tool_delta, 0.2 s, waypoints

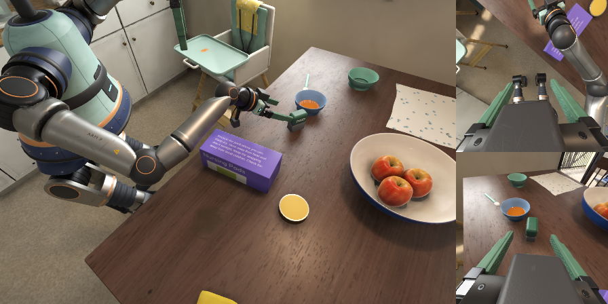R 154 528 610, 77 56 31, 38 0 -93, 80. L -130 282 629, 0 100 0, 13 0 -99, 80. Camera 641, -4 77 64, 100 5 0

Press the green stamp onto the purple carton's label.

R500501500500500500500 L500500500
